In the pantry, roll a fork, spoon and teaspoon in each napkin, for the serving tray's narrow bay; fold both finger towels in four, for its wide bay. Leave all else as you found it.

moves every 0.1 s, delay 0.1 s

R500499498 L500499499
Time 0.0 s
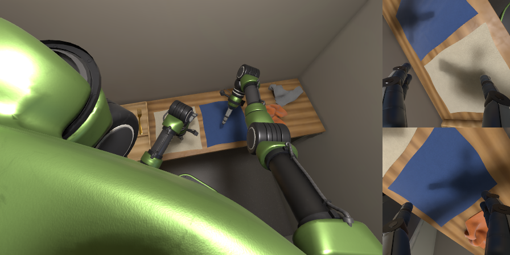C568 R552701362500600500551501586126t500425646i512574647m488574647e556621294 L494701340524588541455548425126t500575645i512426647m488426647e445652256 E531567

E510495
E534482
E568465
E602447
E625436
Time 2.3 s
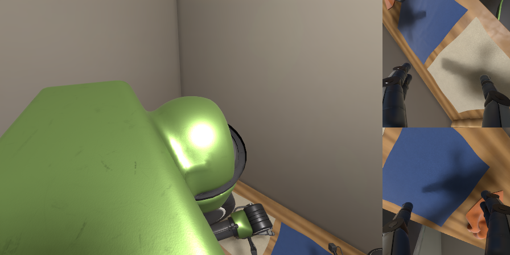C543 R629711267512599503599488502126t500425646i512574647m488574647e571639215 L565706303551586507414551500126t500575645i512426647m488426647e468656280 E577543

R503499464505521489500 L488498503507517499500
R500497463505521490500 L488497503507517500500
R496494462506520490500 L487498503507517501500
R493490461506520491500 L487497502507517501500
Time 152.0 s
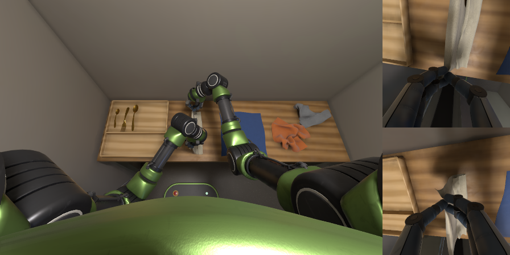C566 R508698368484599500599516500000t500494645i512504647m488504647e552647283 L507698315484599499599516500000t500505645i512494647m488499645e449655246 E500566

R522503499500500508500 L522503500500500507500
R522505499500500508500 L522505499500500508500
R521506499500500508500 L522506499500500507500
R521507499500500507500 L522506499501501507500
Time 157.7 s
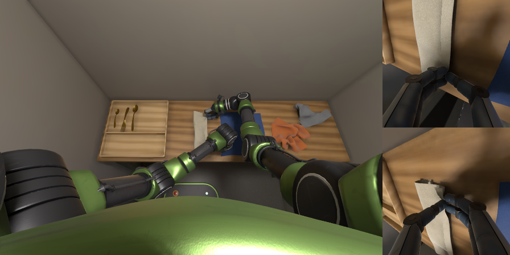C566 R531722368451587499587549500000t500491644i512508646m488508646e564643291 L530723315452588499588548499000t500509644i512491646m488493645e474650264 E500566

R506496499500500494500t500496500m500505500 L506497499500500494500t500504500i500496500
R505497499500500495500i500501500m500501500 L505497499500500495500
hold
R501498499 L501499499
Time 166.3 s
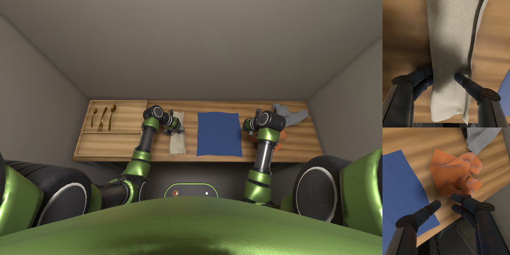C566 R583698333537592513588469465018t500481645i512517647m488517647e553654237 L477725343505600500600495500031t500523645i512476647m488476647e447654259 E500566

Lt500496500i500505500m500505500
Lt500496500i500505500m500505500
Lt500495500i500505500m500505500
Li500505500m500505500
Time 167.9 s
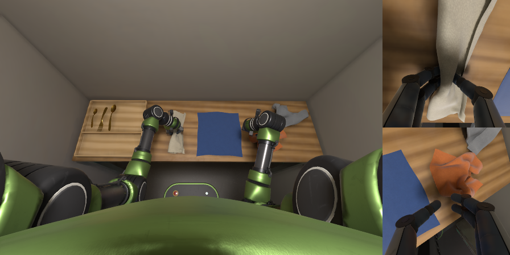C566 R583698333537592513588469465018t500481645i512517647m488517647e553654238 L477725343505600500600495500007t500514646i512487647m488494649e447654259 E500566

Lt500484493i500513495m500513493
Lt500483492i500514494m500515493
hold
Li500511495m500514493
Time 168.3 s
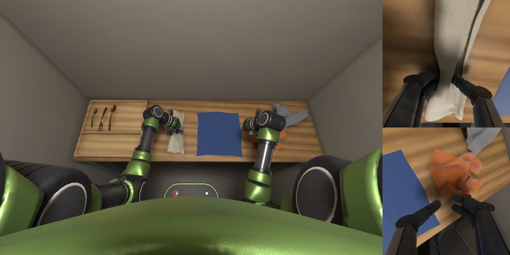C566 R583698333537592513588469465018t500481645i512517647m488517647e553654238 L477725343505600500600495500001t500511644i512491646m488494647e447654259 E500566

hold
hold
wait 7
L500498499
L500496499t500482491i500514494m500517491
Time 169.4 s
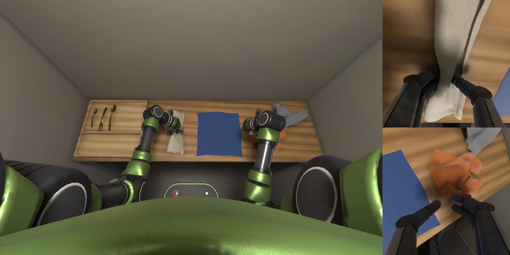C566 R583698333537592513588469465018t500481645i512517647m488517647e553654238 L477725343505600500600495500001t500510644i512491646m488494647e447654259 E500566

L500492498t500481491m500518491
L499488498
L499485498i500515493
L499484498
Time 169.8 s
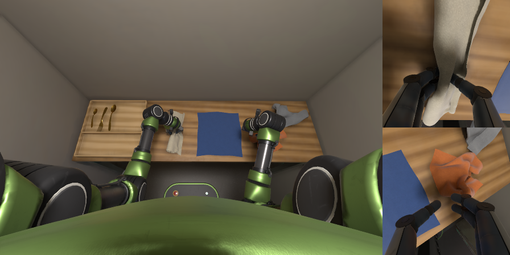C566 R583698332537592513588469465018t500481645i512517647m488517647e553654237 L477722343505600500600495500000t500509644i512491646m488494647e447654258 E500566

L498484499500500501500
L497484499
L497485499
L496486499500500501500
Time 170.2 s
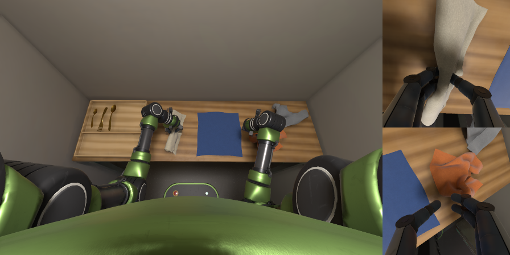C566 R583698332537592513588469465018t500481645i512517647m488517647e553654237 L477718343504600500600496500000t500509644i512491646m488494648e447654257 E500566

L496487500500500502500
L496487499
L496486499500500502500
L496486499
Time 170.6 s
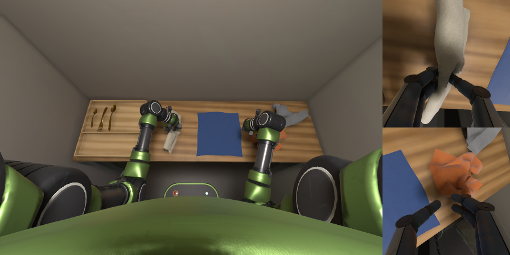C566 R583698332537592513588469465018t500481645i512517647m488517647e553654237 L475714343502600500600498500000t500507643i512492646m488494648e447654257 E500566

L496488500501500502500
L497490500
hold
L499496499
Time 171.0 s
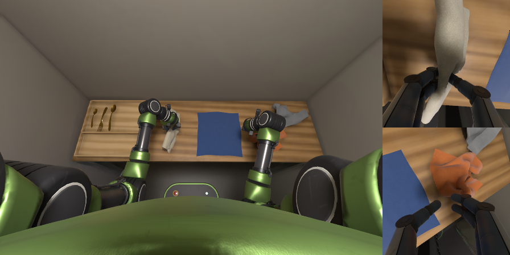C566 R583698332537592513588469465018t500481645i512517647m488517647e553654237 L474710343501600500600499500000t500507643i512492646m488494648e447654257 E500566

hold
hold
hold
hold
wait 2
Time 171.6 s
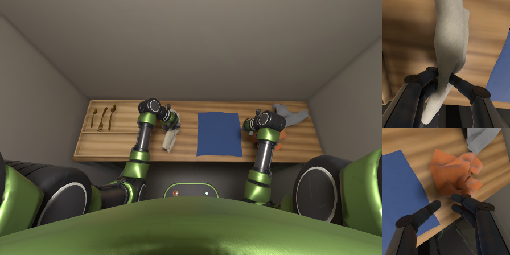C566 R583698332537592513588469465018t500481645i512517647m488517647e553654237 L474710343500600500600500500000t500507643i512492646m488494648e447654257 E500566

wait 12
L495498499500502502500
L489496498501503504500
L479493498502506507500
L472491498503508510500
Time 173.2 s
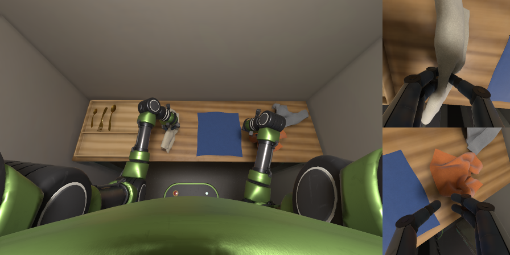C566 R583698332537592513588469465018t500481645i512517647m488517647e553654237 L472709343498600501600502498000t500507643i512492646m488494648e447654257 E500566

L468490498503510512500
L467490498503511513500
L466491498503512512500
L465492498504513511500
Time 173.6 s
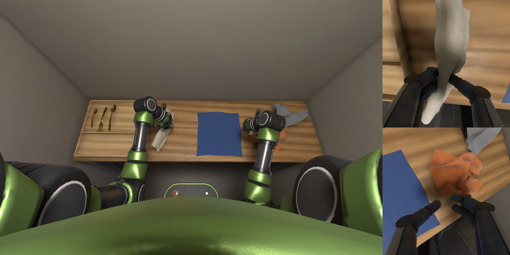C566 R583698332537592513588469465018t500481645i512517647m488517647e553654237 L462707343486599505598514488000t500507643i512492646m488494648e447654256 E500566

L464494498505514510500
L464496497505514509500
L464498496505514508500
L464498495505515508500
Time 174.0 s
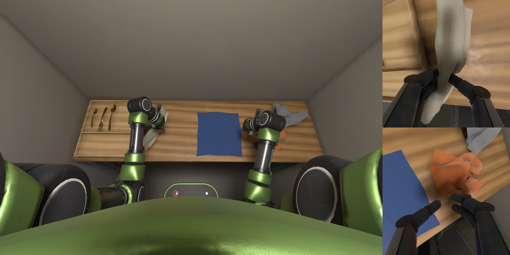C566 R583698332537592513588469465018t500481645i512517647m488517647e553654237 L451705342478597512593525474000t500507643i512492646m488494648e446654254 E500566

L463498496505515508500
L463498496505515508500
L463499496505515508500
L463499495505515508500
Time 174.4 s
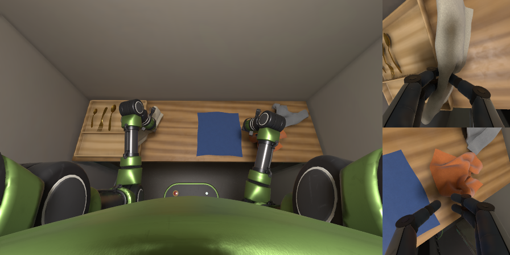C566 R583698333537592513588469465018t500481645i512517647m488517647e553654238 L439705342473594522586534461000t500507643i512492646m488494648e446654251 E500566

L464498495505515508500
L465497495505515507500
L465497495505514507500
L465497495505514507500
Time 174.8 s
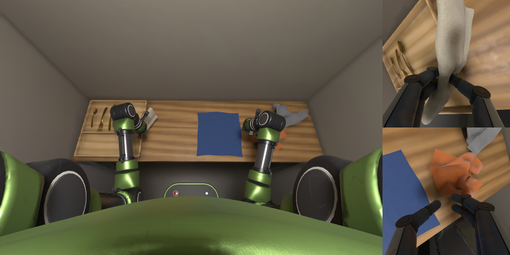C566 R583698333537592513588469465018t500481645i512517647m488517647e553654238 L428704341470590532575543450000t500507643i512492646m488494648e446654247 E500566

L464498494505515507500
L465498493505516506500
L466500491504516505500
L467500490503516503500
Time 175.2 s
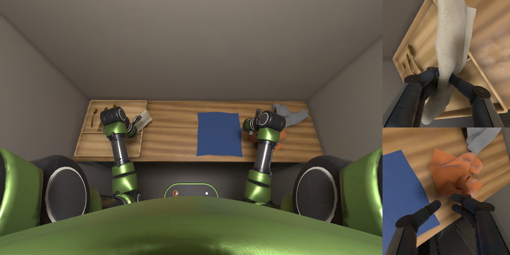C566 R583698333537592513588469465018t500481645i512517647m488517647e553654238 L417704339470586541563550441000t500507643i512492646m488494647e447654244 E500566

L470501488501517502500
L471501487501517501500
L472502487500517501500
L472502488500517501500
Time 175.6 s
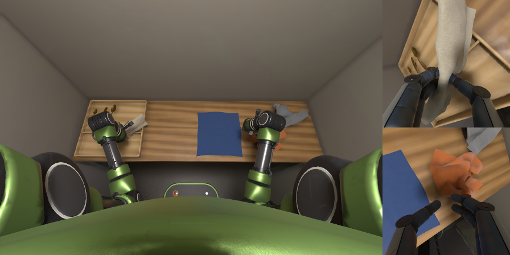C566 R583698333537592513588469465018t500481645i512517647m488517647e553654238 L407704336477585548551553432000t500507643i512492646m488494647e448654244 E500566

L471501489500517501500
L471501489501517500500
L470500488501517500500
L471500488501517500500
